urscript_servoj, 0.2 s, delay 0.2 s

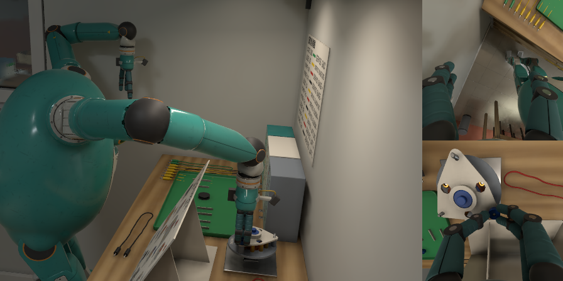R joints 97 98 -102 103 -78 68 -45, 409 -464 100, 0 0 -100, -42 -91 0, 10, tips 0 -14 145, 12 15 146, -12 13 146. L joints 86 123 -50 132 -56 96 -53, 253 375 299, 0 0 -100, 0 -100 0, 126, tips 0 75 145, 12 -74 147, -12 -74 147. Torso joints 470. Base. Camera -51 -1385 691, 34 89 -31, 94 -34 7
servoj([1.6874, 1.7108, -1.7757, 1.7942, -1.3604, 1.1834, -0.7803]) # right
rq_move(234) # right
set_thumb([0.000, -0.014, 0.145]) # right
set_index([0.012, 0.015, 0.146]) # right
set_middle([-0.012, 0.013, 0.146]) # right
servoj([1.4996, 2.1400, -0.8685, 2.3066, -0.9696, 1.6740, -0.9236]) # left
rq_move(0) # left
set_thumb([0.000, 0.075, 0.145]) # left
set_index([0.012, -0.074, 0.147]) # left
set_middle([-0.012, -0.074, 0.147]) # left
set_torso([0.470])
set_base([0.000, 0.000, 0.0000])

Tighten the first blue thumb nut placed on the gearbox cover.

servoj([1.6827, 1.7029, -1.7766, 1.7826, -1.3565, 1.1827, -0.3130]) # right
rq_move(255) # right
set_thumb([0.000, -0.001, 0.139]) # right
set_index([0.012, 0.003, 0.141]) # right
set_middle([-0.012, 0.004, 0.143]) # right
servoj([1.4942, 2.1343, -0.8729, 2.3065, -0.9743, 1.6708, -0.9218]) # left
set_torso([0.471])
set_base([0.000, 0.000, -0.0001])
